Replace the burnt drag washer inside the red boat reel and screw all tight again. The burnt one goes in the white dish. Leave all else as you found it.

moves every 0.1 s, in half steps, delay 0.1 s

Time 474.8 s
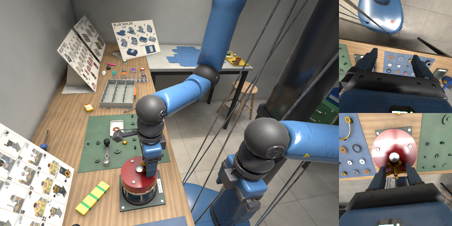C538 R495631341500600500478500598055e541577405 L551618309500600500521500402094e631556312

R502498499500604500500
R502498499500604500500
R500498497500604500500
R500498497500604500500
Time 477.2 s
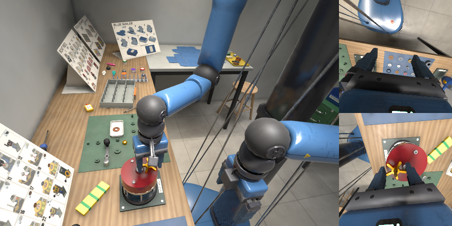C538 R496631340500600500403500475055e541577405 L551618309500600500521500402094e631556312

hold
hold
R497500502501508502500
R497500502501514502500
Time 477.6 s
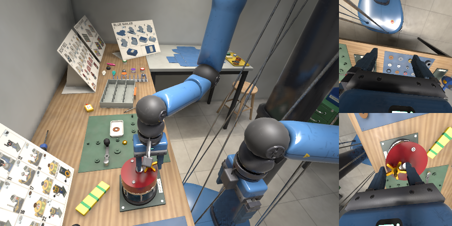C538 R496631340500600500402500481055e541577405 L551618309500600500521500402094e631556312

hold
hold
R498498501500504500514
hold
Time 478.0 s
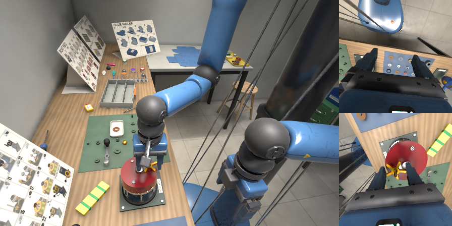C538 R495631340500600500401500486054e541577405 L551618309500600500521500402094e631556312

hold
hold
hold
hold
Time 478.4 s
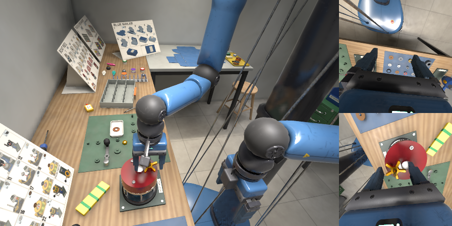C538 R495630340500600500401500488068e541577405 L551618309500600500521500402094e631556312

hold
R500482500
R498462501
R495448504
R487450510500500500460
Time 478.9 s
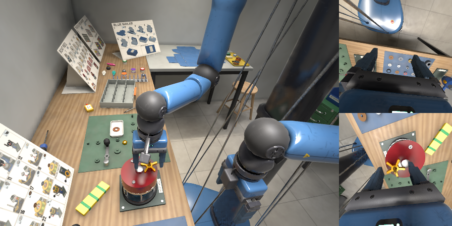C538 R495626340500600500401500488068e541577405 L551618309500600500521500402094e631556312

R469478525500498500460
R450510540500498500460
R437530553500496500500
R431536558
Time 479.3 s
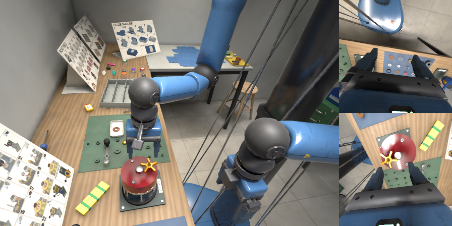C538 R489622346500600500401500487068e540577405 L551618309500600500521500402094e631556312

R428540560501496502471
R426540559501496502500
R426540559501496502500
R426538559501496502500
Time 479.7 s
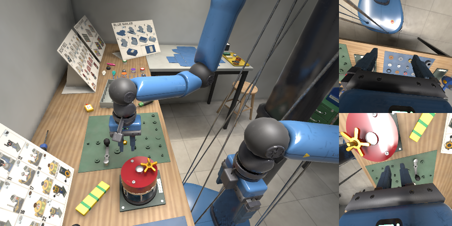C538 R473630359501600500401501484027e536577406 L551618309500600500521500402094e631556312

R426538559500496503500
R428540557500496503500
R431544555501496502500
R440544550501496502500
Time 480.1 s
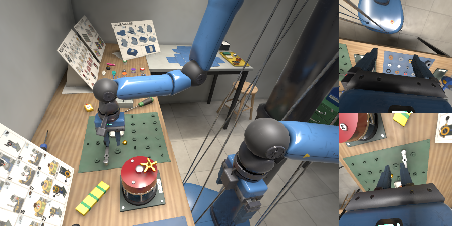C538 R457639371500600500402500481027e529575406 L551618309500600500521500402094e631556312

R462540533
R484534512
R496520501
hold
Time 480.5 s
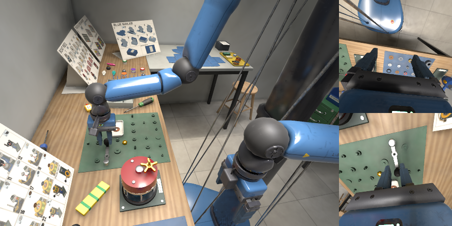C538 R448649379500600500402500479027e521573405 L551618309500600500521500402094e631556312

hold
hold
R498516501496500498500
R498532501490498497500
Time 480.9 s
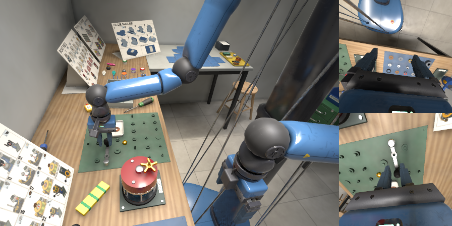C538 R448649379499600500402500479027e522573405 L551618309500600500521500402094e631556312

R500544500492498499500
R500548500
R500538500
R500526500
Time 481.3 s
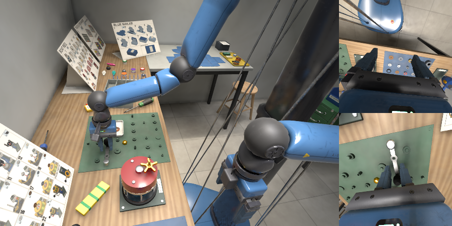C538 R448658379501600495402500478027e519572405 L551618309500600500521500402094e631556312

R500518500
R500514500
R500508500499500498500
hold
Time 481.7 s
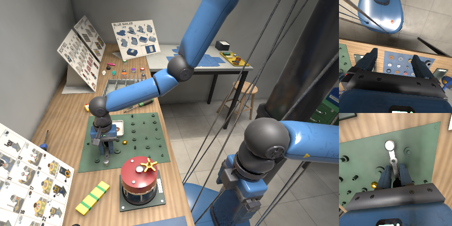C538 R448663379501600495402500478027e516571405 L551618309500600500521500402094e631556312

hold
hold
R500500500500500500474
hold
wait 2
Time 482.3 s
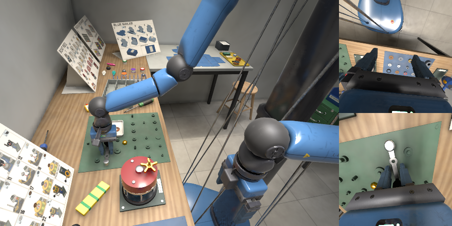C538 R448663379501600495402500478025e516571405 L551618309500600500521500402094e631556312

hold
hold
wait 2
R500480500
R500460500
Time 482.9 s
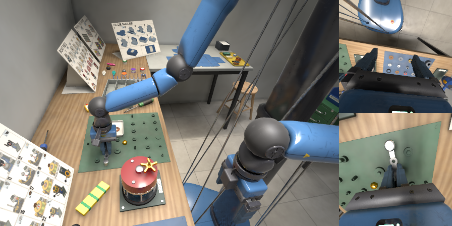C538 R448663379501600495402500478013e516571405 L551618309500600500521500402094e631556312

R502444499
R503436498
R509436495500498500500
R513438490500496500500
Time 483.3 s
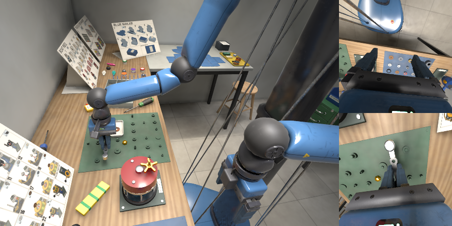C538 R448652378501600495402500478013e521573406 L551618309500600500521500402094e631556312

R522444483502494499500
R530448476503490500500
R537456473503488500500
R542462466500486500500
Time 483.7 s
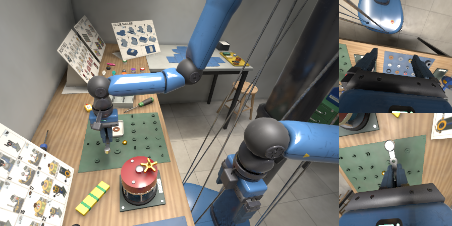C538 R453639375501600496404500473013e526575407 L551618309500600500521500402094e631556312

R553464458500484500500
R563464450502480499500
R570464447503478500500
R575462443503478500500
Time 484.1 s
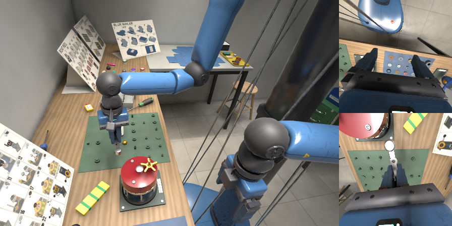C538 R464631366501600497408500461013e533576407 L551618309500600500521500402094e631556312

R577460439502476499500
R577460439502476499500
R574464441501476502500
R569472445501478502500
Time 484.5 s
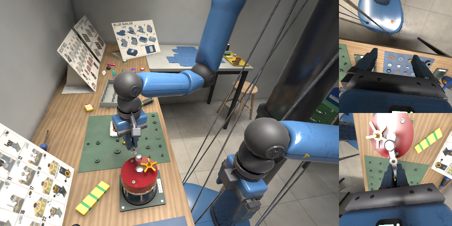C538 R483621352500600499417500444013e540577407 L551618309500600500521500402094e631556312

R548496464502486499500
R522518483500494497500
R506518495499498498500
hold
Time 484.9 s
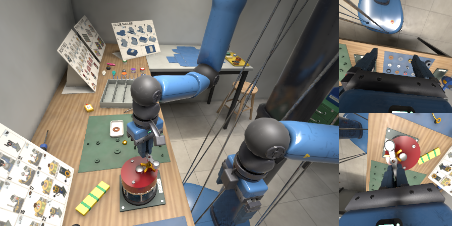C538 R491621345500600500423500436013e541577406 L551618309500600500521500402094e631556312

hold
hold
R500506500
R500512500
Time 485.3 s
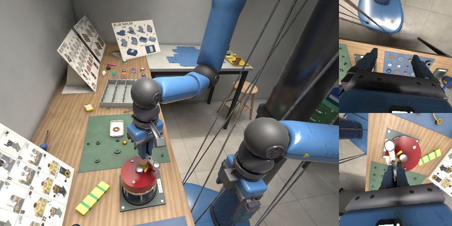C538 R491622345500600500423500436013e541577406 L551618309500600500521500402094e631556312

R500518500
R500522500
R499522498
R499512498
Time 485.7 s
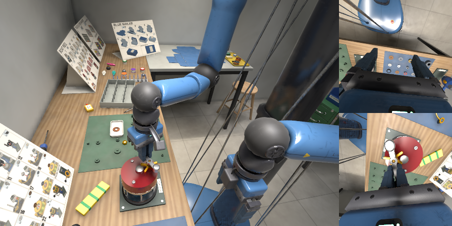C538 R492625345500600500423500436013e541577407 L551618309500600500521500402094e631556312

R499504498
hold
hold
hold
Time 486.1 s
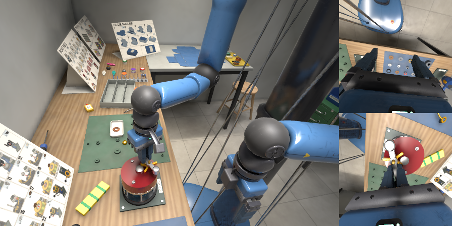C538 R491627345500600500423500436013e542577407 L551618309500600500521500402094e631556312

R499502498500500500514
R499502498500500500513
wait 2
R500500500
hold
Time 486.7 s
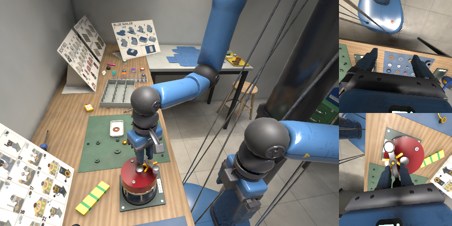C538 R491627345500600500423500436026e541577407 L551618309500600500521500402094e631556312

hold
hold
hold
R500478500
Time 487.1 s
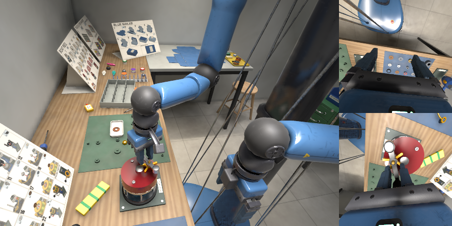C538 R491627345500600500423500436026e542577407 L551618309500600500521500402094e631556312

R500456500
R500442500
R501440502500496500504
R502454519500472500500
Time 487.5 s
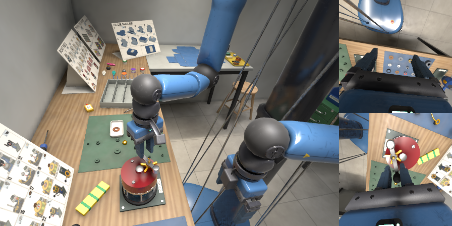C538 R491617345500600500423500436026e541577406 L551618309500600500521500402094e631556312

R503470539502446499500
R504488556502422499500
R503500564500404500500
R501504566500398500500
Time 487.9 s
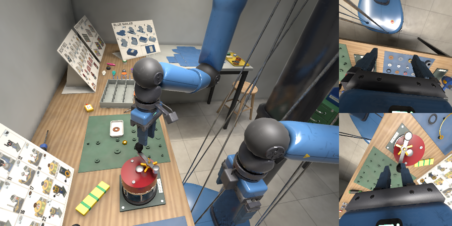C538 R492612354500600500461500408030e543578409 L551618309500600500521500402094e631556312

R495504561501398502500
R484516554501402502500
R475532548503402500500
R466544545503400500500
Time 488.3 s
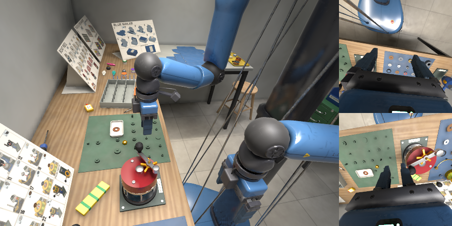C538 R490615367500600499535499406030e549578416 L551618309500600500521500402094e631556312

R460552542500400500500
R458556541500400500500
R458554541501400502500
R458554541501400502500
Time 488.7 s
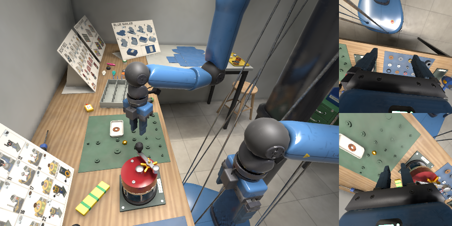C538 R480628378501600500594499465030e549578416 L551618309500600500521500402094e631556312

R458554541501400502500
R457554539501400502500
R457554539501400502500
R458556541501400502500
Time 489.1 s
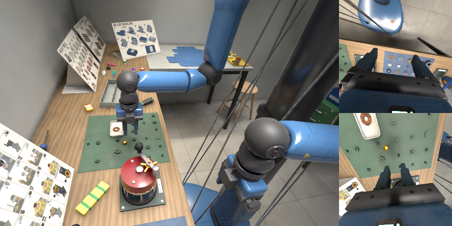C538 R471640387500600500592500539030e545578414 L551618309500600500521500402094e631556312

R458562541500402500500
R465558533500420500500
R481548518500454503500
R492534506500480503500
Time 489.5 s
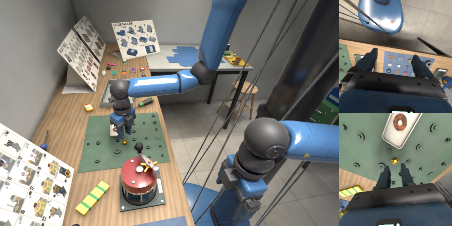C538 R464651394501600500558500581030e540578413 L551618309500600500521500402094e631556312

hold
hold
hold
hold
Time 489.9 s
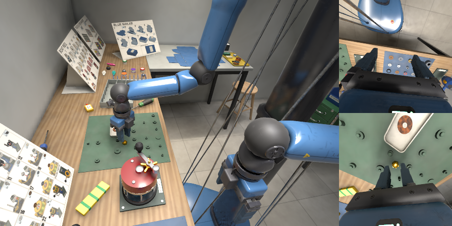C538 R463654394500600500554500584030e539577413 L551618309500600500521500402094e631556312

R500514497
R500526497
R502526499
R500520500
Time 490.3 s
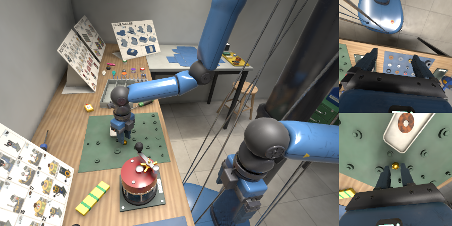C538 R464658394500600500554500584030e538577413 L551618309500600500521500402094e631556312

R500516500
R500512500
R500506500
hold
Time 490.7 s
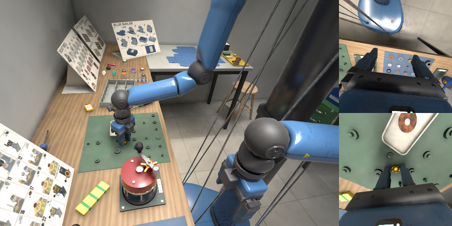C538 R464661393500600500554500584030e537577412 L551618309500600500521500402094e631556312

R500500500
hold
R502500499500500500470
hold
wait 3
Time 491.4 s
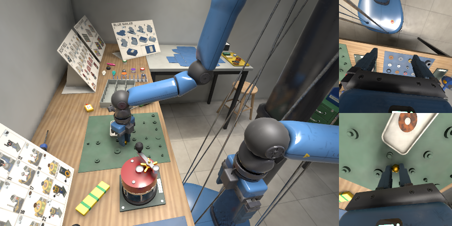C538 R464662393500600500554500584020e537577412 L551618309500600500521500402094e631556312

hold
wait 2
R500480500
R500460500
R502446499
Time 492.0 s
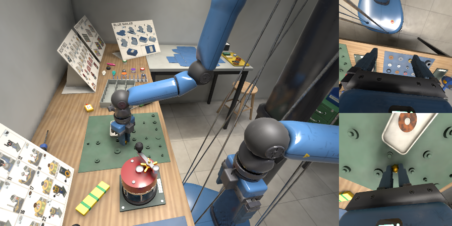C538 R464660393500600500554500584019e538577413 L551618309500600500521500402094e631556312

R506440495502496499500
R518444483502486499500
R530450471500474500500
R544448455500464500500
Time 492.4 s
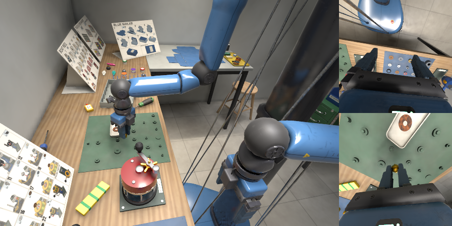C538 R466646391499600500548500588019e544578414 L551618309500600500521500402094e631556312

R553444445499454498500
R559442440499450498500
R561442439499450498500
R559442440500450497500
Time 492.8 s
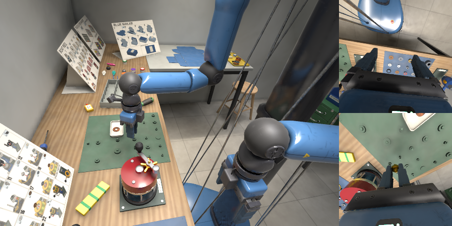C538 R476635381499600500520500598019e549578415 L551618309500600500521500402094e631556312

R558442438500448497500
R557442437499448498500
R555446434499448498500
R543456422500446497500
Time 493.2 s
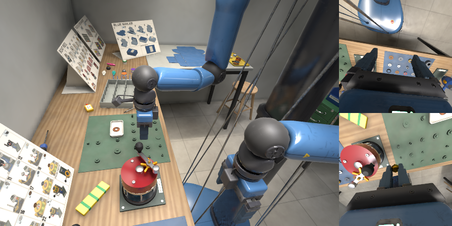C538 R489622367499600500481500598019e551578417 L551618309500600500521500402094e631556312

R527470409500444497500
R510490403499446498500
R498506407500452500500
R495520440500470500500
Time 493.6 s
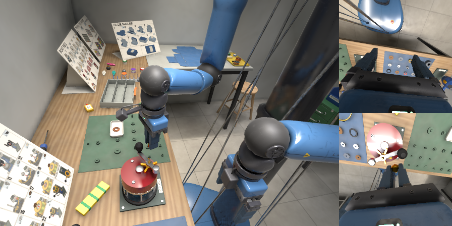C538 R496616349500600501443499582019e544578409 L551618309500600500521500402094e631556312

R497528474497488500500
R499520493497496500500
hold
hold
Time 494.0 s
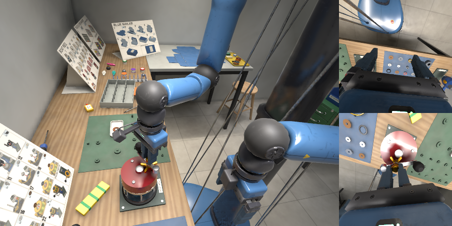C538 R495621340500600500432500573019e541577404 L551618309500600500521500402094e631556312

hold
R499506498
R500510500
R500512500
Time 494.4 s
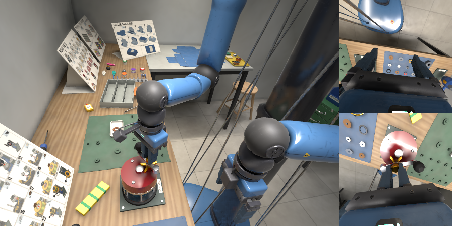C538 R495621340500600500432500573019e541577404 L551618309500600500521500402094e631556312

R500510500
R500510500
hold
R499502498
